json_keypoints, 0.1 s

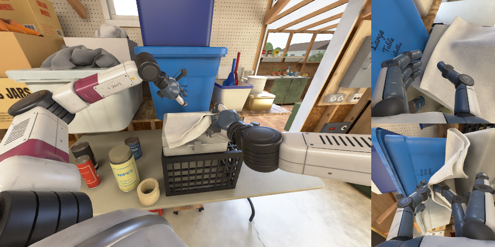R 529 237 1227, 64 76 -11, -7 -9 -99, 0, tips 0 -11 146, 23 89 140, 0 7 147, -23 78 145. L 572 422 1235, 74 -4 -67, -41 -82 -40, 31, tips 0 18 145, 23 -31 146, 0 -31 147, -23 -31 146. Head 38 28. Camera 126 56 1418, 69 55 -47, 62 -79 0
{"right": {"points": [452.1, 145.8, 1240.4, 529.7, 237.9, 1237.3, 528.3, 236.1, 1217.2], "thumb": [0.0, -10.6, 146.0], "index": [23.0, 88.5, 140.4], "middle": [0.0, 7.2, 147.5], "ring": [-23.0, 77.7, 144.9]}, "left": {"points": [482.9, 427.1, 1315.1, 561.8, 401.4, 1224.8, 582.5, 443.1, 1245.3], "thumb": [0.0, 17.7, 145.0], "index": [23.0, -31.2, 146.5], "middle": [0.0, -30.8, 146.7], "ring": [-23.0, -31.2, 146.5]}, "head": [0.668, 0.490]}

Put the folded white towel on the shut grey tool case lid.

{"right": {"points": [449.8, 144.0, 1233.3, 527.4, 236.0, 1229.1, 525.9, 234.2, 1209.3], "thumb": [0.0, 18.1, 128.2], "index": [23.0, 88.9, 139.8], "middle": [0.0, -34.2, 117.4], "ring": [-23.0, 77.8, 144.8]}, "left": {"points": [482.8, 427.1, 1315.1, 561.6, 401.2, 1224.7, 582.5, 443.2, 1245.4], "thumb": [0.0, 18.1, 145.1], "index": [23.0, -31.7, 147.0], "middle": [0.0, -30.7, 147.2], "ring": [-23.0, -31.7, 147.0]}}
